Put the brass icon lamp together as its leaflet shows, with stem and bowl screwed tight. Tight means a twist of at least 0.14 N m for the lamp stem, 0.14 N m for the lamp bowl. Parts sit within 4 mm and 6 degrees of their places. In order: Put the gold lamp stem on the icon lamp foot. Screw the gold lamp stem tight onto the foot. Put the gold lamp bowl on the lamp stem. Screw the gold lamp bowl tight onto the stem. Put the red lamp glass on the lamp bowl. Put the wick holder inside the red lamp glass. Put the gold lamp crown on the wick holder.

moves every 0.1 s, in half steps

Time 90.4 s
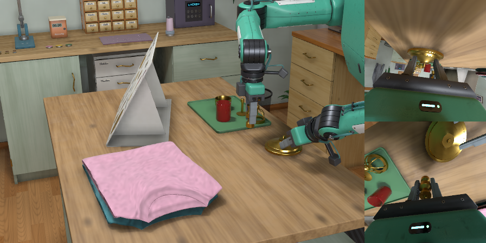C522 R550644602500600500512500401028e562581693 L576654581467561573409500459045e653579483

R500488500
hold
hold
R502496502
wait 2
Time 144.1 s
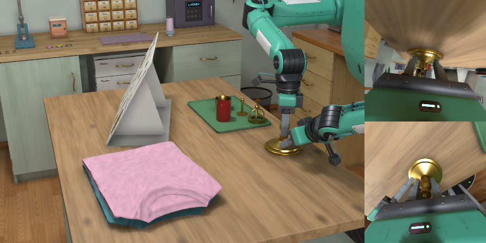C522 R573648587498600500519501598029e565577678 L576654581467560573409500459045e653579483

R500498500500582500500
R500498500500580500500
R502498500498580500500
R502498500498564500500
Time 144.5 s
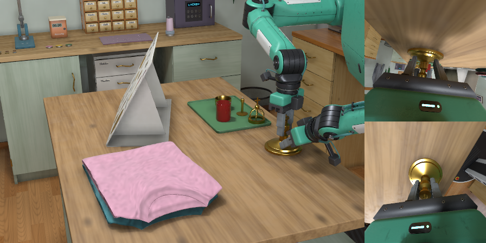C522 R573648587499600500576501566029e565576678 L576654581467561573409500459045e653579483

R502498500500532500500
hold
hold
R502498500500500500516
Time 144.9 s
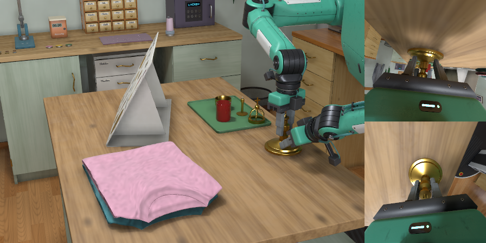C522 R573648587499600500580501559032e565576677 L576654581467561573409500459045e653579483

hold
hold
R500500502
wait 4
R502498500498500498500
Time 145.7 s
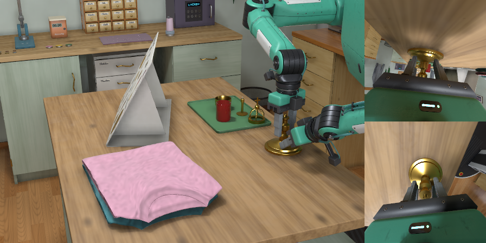C522 R573648586499600501580501559045e565576677 L576654581467560573409500459045e653579483

hold
hold
R502500500498492500500
R502500500498450500500
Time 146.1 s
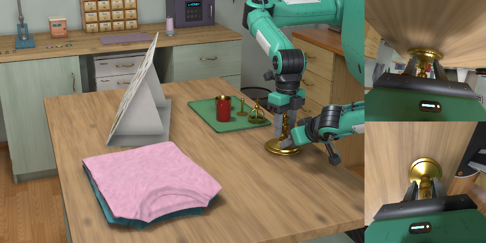C522 R573648586500600499579500561045e565577678 L576654581467560573409500459045e653579483

R500498502500406500500
R499498504502382500500
R500498502500380502500
R500500500500380502500
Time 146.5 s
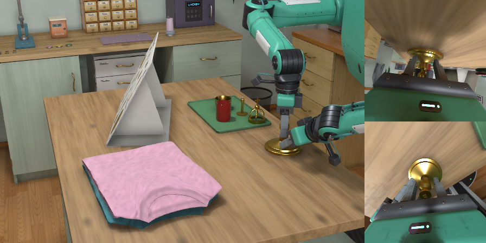C522 R573648586500600500514500599045e565577678 L576654581467560573409500459045e653579483

R502500502500378500500
R502500502500378500500
R502498502500378500500
R502498502500378500500
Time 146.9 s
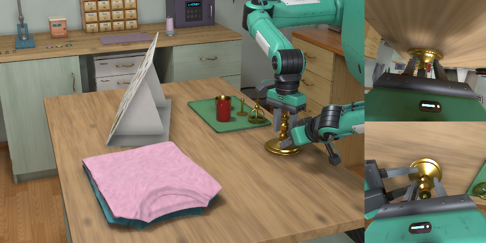C522 R573648587500600500439500579045e565578678 L576654581467560573409500459045e653579483

R502498502500380500500
R500500502500380502500
R502500500498378502500
R502500500500378500500
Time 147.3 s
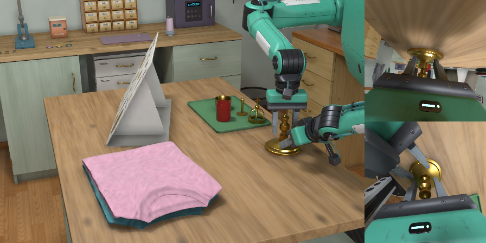C522 R573648587500600499400500491045e565578678 L576654581467560573409500459045e653579483

R502498500500386500500
R502498500500428500500
R500498502
R500500502500496500500
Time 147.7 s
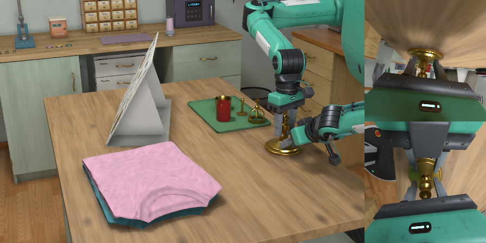C522 R573648587500600500420500441045e565579678 L576654581467560573409500459045e653579483

hold
hold
hold
R502498502500500500494
hold
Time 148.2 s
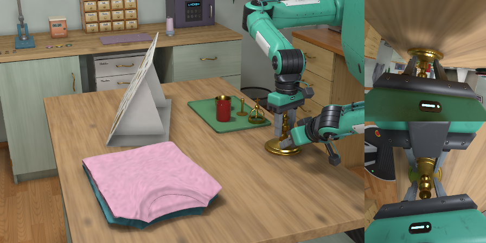C522 R573648587500600500420500440043e565579678 L576654581467560573409500459045e653579483

R502498500500500500494
hold
R500498500500500500494
hold
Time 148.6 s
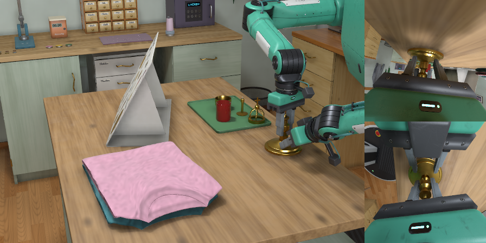C522 R573648587500600500420500440028e565579678 L576654581467560573409500459045e653579483

R500498502500500500494
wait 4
R502498502
hold
hold
R502498502500518500500
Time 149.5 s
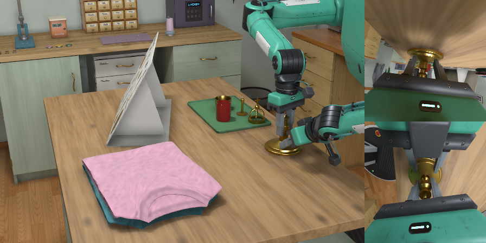C522 R573648587500600500419500441029e565579678 L576654581467560573409500459045e653579483

R502498502500550500500
R502500500500572500500
R502500500500580500500
R502500500500582500500
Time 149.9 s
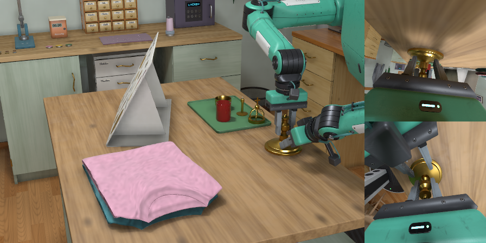C522 R573648587500600500401500490029e565578678 L576654581467561573409500459045e653579483

R502500500500580500500
R502500500500580500500
R502498500500486500500
hold
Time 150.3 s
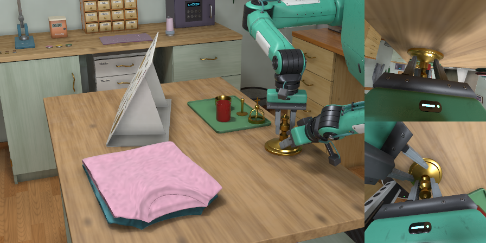C522 R573648587500600500400500508028e565578678 L576654581467561573409500459045e653579483

hold
hold
hold
R502498500500500500516
hold
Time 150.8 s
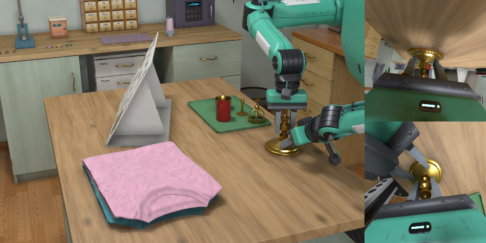C522 R573648587500600500400500506029e565578678 L576654581467561573409500459045e653579483

hold
hold
R500500502
hold
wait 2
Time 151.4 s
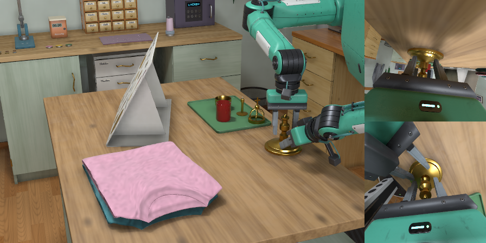C522 R573648586500600500400500506044e565578678 L576654581467560573409500459045e653579483

R502498502500476500500
R502498502500430500500
R500498502500398500500
R500500502500388502500
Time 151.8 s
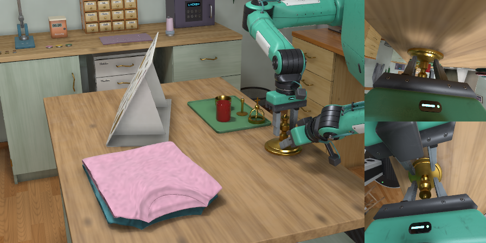C522 R573648587500600500407500463044e565578678 L576654581467560573409500459045e653579483

R500500502500388502500
R502498502500412500500
R502498500500456500500
hold
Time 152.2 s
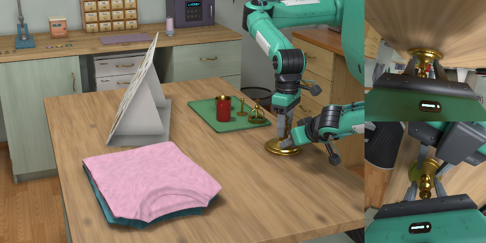C522 R573648586499600500445499417044e565578678 L576654581467561573409500459045e653579483

hold
hold
hold
R500498502500500500494
hold
